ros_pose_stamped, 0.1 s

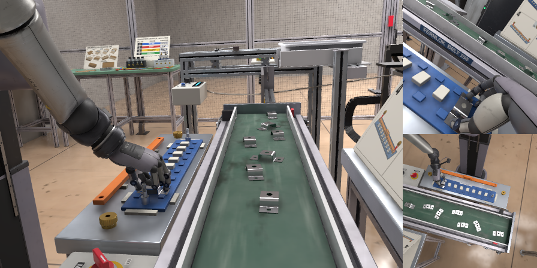R 387 -113 863, 1 33 -94, 100 -2 0, 27, tips 13 12 104, 13 67 105, 5 37 62, -8 34 55. Base. Camera 597 -723 1138, -16 95 -26, 99 15 -5
pose: {position: {x: 0.3868, y: -0.1129, z: 0.8628}, orientation: {x: -0.705, y: -0.689, z: -0.119, w: 0.117}}
gripper: {position: 0.0273}
thumb: {thumb_x: 0.0130, thumb_y: 0.0117, thumb_z: 0.1044}
index: {index_x: 0.0128, index_y: 0.0667, index_z: 0.1052}
middle: {middle_x: 0.0054, middle_y: 0.0366, middle_z: 0.0621}
ring: {ring_x: -0.0083, ring_y: 0.0341, ring_z: 0.0550}
base: {forward: 0.0000, left: 0.0000, turn_left: 0.000}

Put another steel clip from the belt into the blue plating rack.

pose: {position: {x: 0.3863, y: -0.1137, z: 0.8752}, orientation: {x: -0.708, y: -0.686, z: -0.119, w: 0.117}}
gripper: {position: 0.0279}
thumb: {thumb_x: 0.0131, thumb_y: 0.0116, thumb_z: 0.1044}
index: {index_x: 0.0128, index_y: 0.0669, index_z: 0.1052}
middle: {middle_x: 0.0054, middle_y: 0.0366, middle_z: 0.0623}
ring: {ring_x: -0.0082, ring_y: 0.0342, ring_z: 0.0544}
base: {forward: -0.0001, left: -0.0001, turn_left: 0.000}
